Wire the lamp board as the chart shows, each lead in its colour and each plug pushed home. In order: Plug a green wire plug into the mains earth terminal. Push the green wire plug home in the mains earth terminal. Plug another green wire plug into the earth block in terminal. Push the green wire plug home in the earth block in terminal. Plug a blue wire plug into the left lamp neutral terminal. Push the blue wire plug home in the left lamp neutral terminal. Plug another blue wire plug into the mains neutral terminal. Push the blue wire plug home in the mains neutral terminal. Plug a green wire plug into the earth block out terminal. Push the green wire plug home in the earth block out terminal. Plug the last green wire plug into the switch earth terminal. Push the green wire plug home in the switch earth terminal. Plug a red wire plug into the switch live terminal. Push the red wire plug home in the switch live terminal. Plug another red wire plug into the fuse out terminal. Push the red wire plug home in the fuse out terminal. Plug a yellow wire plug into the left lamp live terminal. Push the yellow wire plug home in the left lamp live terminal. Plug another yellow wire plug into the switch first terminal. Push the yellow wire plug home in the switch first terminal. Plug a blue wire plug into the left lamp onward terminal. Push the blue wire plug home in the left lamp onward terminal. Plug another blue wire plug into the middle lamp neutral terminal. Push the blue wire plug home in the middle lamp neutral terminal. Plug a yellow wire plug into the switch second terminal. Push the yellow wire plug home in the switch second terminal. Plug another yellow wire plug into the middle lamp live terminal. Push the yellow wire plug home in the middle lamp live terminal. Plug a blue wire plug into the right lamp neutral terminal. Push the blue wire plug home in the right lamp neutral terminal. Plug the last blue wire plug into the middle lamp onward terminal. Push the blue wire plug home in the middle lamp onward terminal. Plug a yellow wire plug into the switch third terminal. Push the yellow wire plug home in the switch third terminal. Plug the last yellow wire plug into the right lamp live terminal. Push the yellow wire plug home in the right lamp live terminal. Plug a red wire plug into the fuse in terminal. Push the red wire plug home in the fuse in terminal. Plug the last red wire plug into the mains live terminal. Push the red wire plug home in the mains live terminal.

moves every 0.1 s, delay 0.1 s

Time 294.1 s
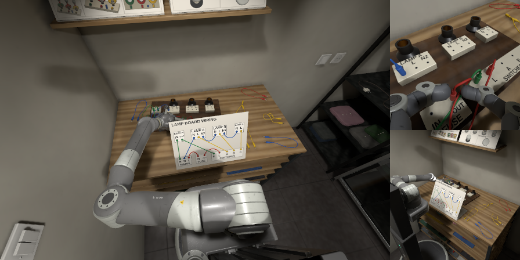C555 R471700413546557568583500443014t500481658i530625657m500519660r470623658e439636271 E491555

Rm500498500
R500499500
hold
Rt500504500m500496500
Rm500495500
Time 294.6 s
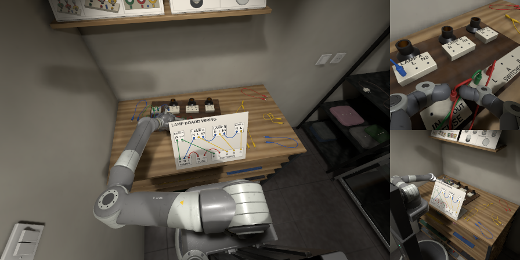C555 R471700413546557568583500444012t500481658i530625657m500516660r470623658e439636270 E491555

Rt500505500m500495500
Rt500504500m500495500
Rt500504500m500495500
R501500500t500499500m500495500
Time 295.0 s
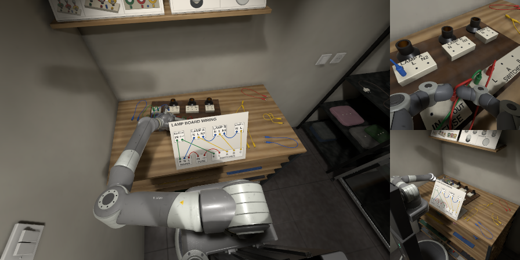C555 R470700413546557568583500444002t500485658i530625657m500511660r470623658e439636270 E491555

R501501500m500494500
R501503500m500494499
R500505500t500503498m500496497r500501499
R500507500t500505498i500496503m500495496r500499501
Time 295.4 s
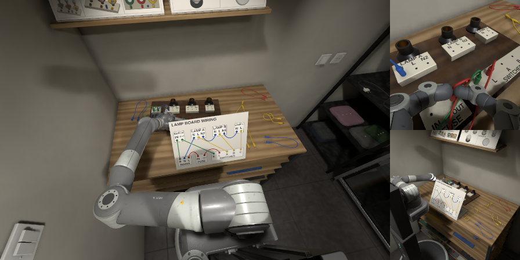C555 R471700413546557568583500444000t500484658i530625657m500507661r470623658e439637271 E491555

R500508500i500495504r500498502
R500509501i500494505m500494497r500498502
R501511501t500505499i500495504r500497502
R502510500t500505498i500494505m500492496r500497502
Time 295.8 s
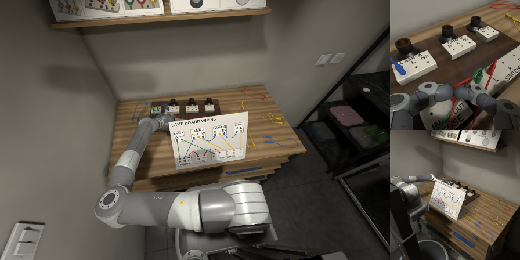C555 R470702414546557568583500444000t500485657i530619661m500508660r470621660e440638271 E491555

R502510499
R502511499t500506498i500495504m500491496r500501500
R501512500
Rt500507497i500497502m500490495r500502498
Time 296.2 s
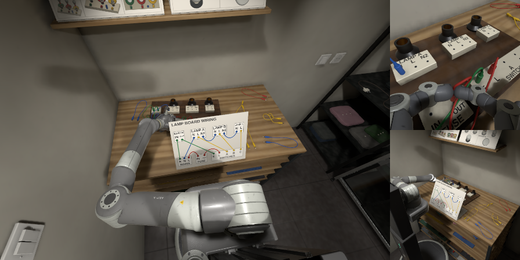C555 R470702414546557568583501444000t500485657i530614665m500508660r470614666e440638271 E491555

Ri500498501m500489494r500498501
Rt500508497i500498501m500488494r500495504
Ri500497502m500487494r500493504
R501510499i500497502r500494504
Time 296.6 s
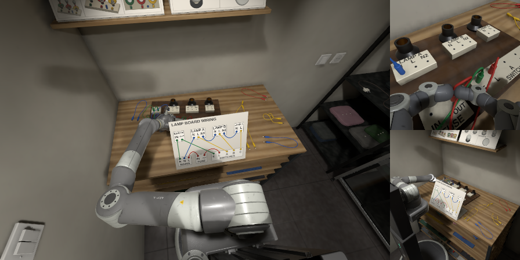C555 R470702414546557568583501444000t500485657i530611668m500508659r470614665e440639272 E491555

R502506499t500500505i500501499m500498503r500500499
R501500499t500479516i500510493m500519513r500510493
R495492499498500501500t500468517i500515488m500535516r500514489
R488484500496500502500t500463514i500513490m500543514
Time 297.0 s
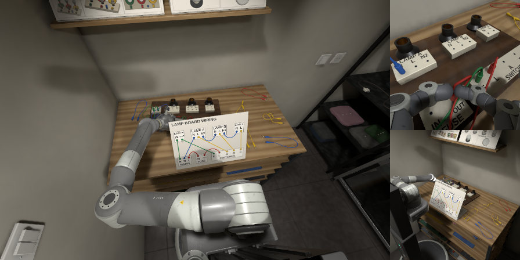C555 R470702413546558568583500444015t500477666i530614665m500516668r470615665e439636271 E491555

R484474501491500505500t500475506m500530507r500507494
R484467504487500509500m500519503
R488459509486497510500m500510501e502444526
R491455512485494510500m500502500e507448527
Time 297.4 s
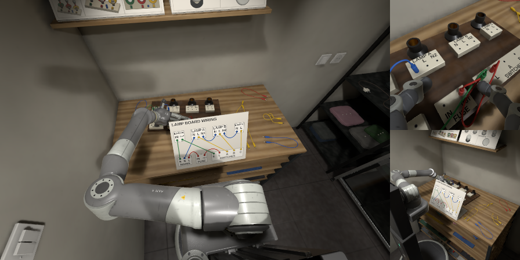C555 R464692413541569560583500444081t500447677i530625657m500551678r470624657e439619277 E491555

R495453513484492509500m500498500e512446532
R500451516483490509500m500496500e520441540
R511456518483487509500e528438543
R530467520488483506500
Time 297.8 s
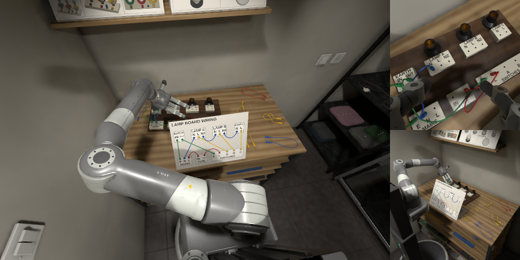C555 R462669420522587543590499456082t500447676i530625657m500552678r470624657e447589295 E491555

R547480521492478503500
R555492520493473502500
R557498519493471501500
R554501518493470500500
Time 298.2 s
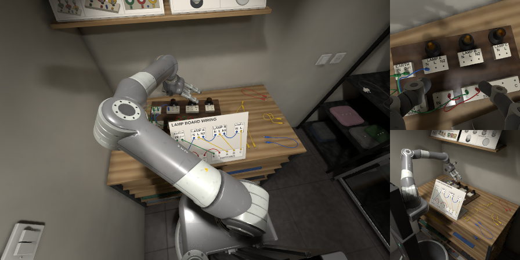C555 R482662428504593535600499491082t500447676i530625657m500551678r470624657e466568313 E491555

R549502517493469499500
R547504516493468498500e548493541
R548505517493467497500
R549505517494467496500
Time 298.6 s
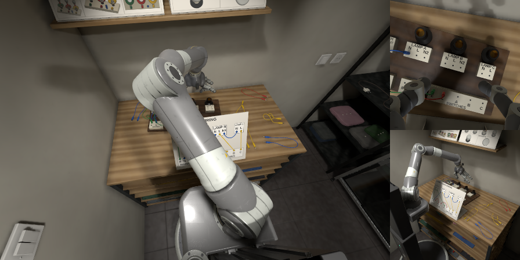C555 R501663435493596526594498533082t500447676i530625657m500551678r470624657e483563327 E491555

R548504517494467496500
R547505516495467495500
R546505516496467494500
R544506515497467493500
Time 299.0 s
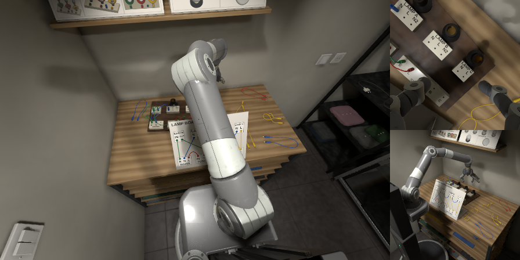C555 R522665443490599512565497576082t500447676i530625657m500551678r470624657e503567343 E491555

R543506515497467493500
R542506515498467493500e528522519
R543505515500467492500
R543504514501467492500
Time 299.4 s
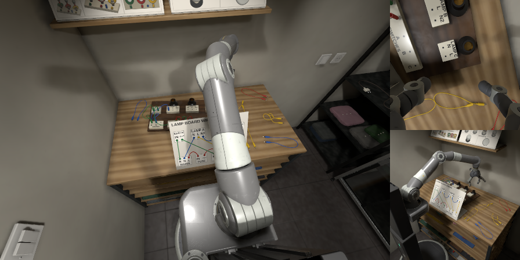C555 R541668449497600504519497598082t500447676i530625657m500551678r470624657e517576353 E491555

R545504514502467492500
R545507515503467493500
R544511515504467493500
R546517514505467493500
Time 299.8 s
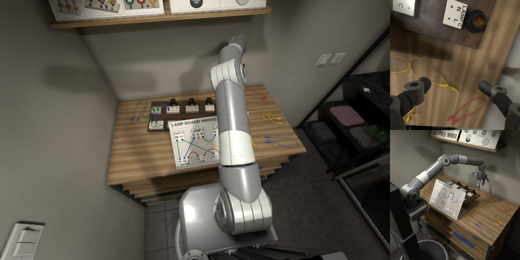C555 R564671457507599508461495592082t500447676i530625657m500551678r470624657e533584359 E491555

R547523514506468494500
R544532513506468495500
R539538512507469496500
R533542510507472497500
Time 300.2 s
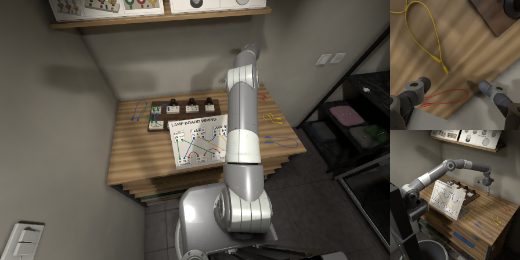C555 R583683463508598519421494561082t500447676i530625657m500551678r470624657e547590360 E491555

R528544507506477498500
R518540505504486499500e518526503
R508532504503493499500
R501518502
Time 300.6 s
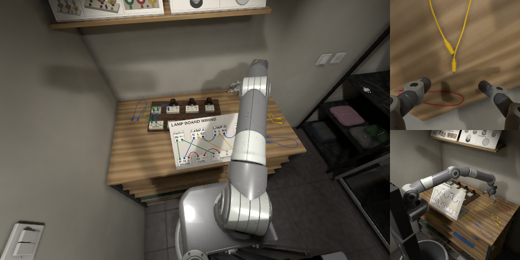C555 R593699466503596526407493536082t500447676i530625657m500551678r470624657e555600361 E491555

hold
R500500500
hold
R499502501t500504500m500496500
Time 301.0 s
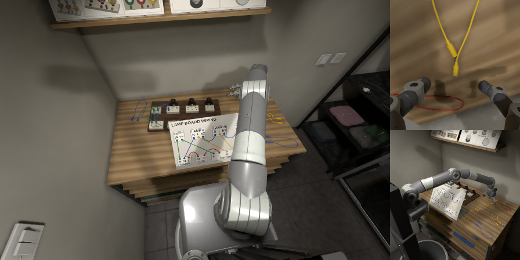C555 R594704467503596528406493534082t500447676i530625657m500551678r470624657e556602362 E491555

R499511501t500511491m500488489
R499521501t500512489
R499527502t500512486m500488484
R498526502t500512488m500489490
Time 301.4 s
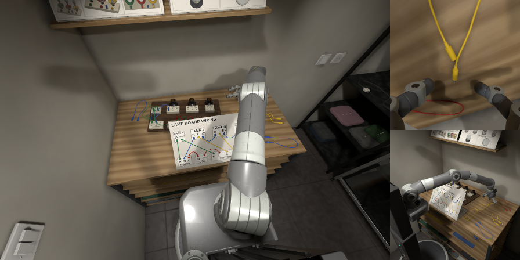C555 R594708467503596528406494534061t500456670i530625657m500540671r470624657e557606362 E491555

R499523501m500489493
R500518500m500490497
R501510500t500503498m500489499
Rt500502501m500495500
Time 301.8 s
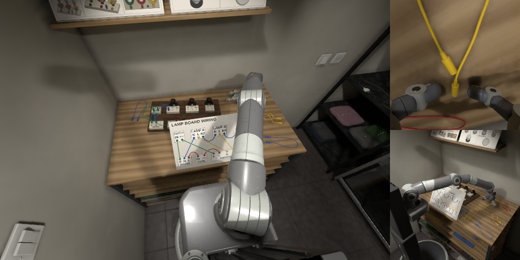C555 R593719468504596528406494534036t500468657i530625657m500528660r470624657e558615363 E491555

Rt500504502m500495500
Rt500506501
R499501500
Rt500504500
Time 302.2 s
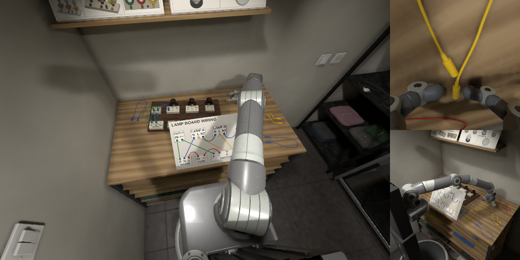C555 R593719468504596528406494534026t500471658i530625657m500521660r470624657e558615363 E491555

Rt500504500
hold
Rt500499500m500498500
Rt500503498i500497502m500491496r500496504
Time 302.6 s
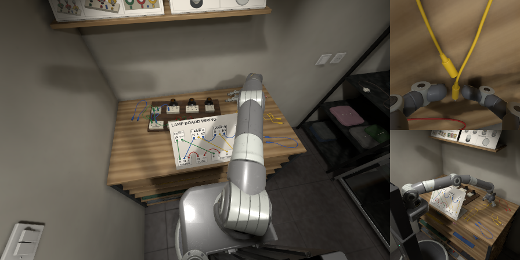C555 R593719468504596528406494534020t500476657i530625657m500520660r470624657e558615363 E491555

Rt500508496i500494505m500484492r500494505
Rt500512494i500493506m500480489r500493506
Rt500512496i500492506m500485493r500492506
Rt500511496i500492506m500487495r500492506
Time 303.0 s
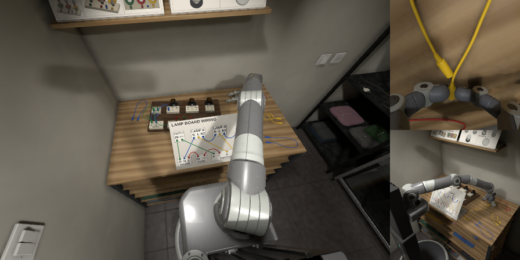C555 R593719468503596528406493534006t500480655i530620661m500509655r470618662e558616363 E491555

Rt500512495i500492506m500486493r500492506
Rt500512494i500492506m500484491r500492505
Rt500513494i500492505m500483490r500492505
Ri500492505m500482490r500492505
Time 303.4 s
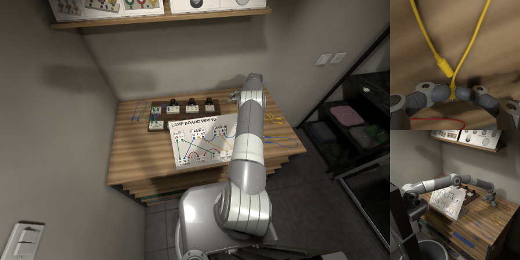C555 R593719468503596528406493534005t500482657i530615665m500510658r470609669e558615363 E491555

Ri500492505r500492505
Ri500492505m500481488r500492504
Ri500505497r500508495
Ri500511491r500512493
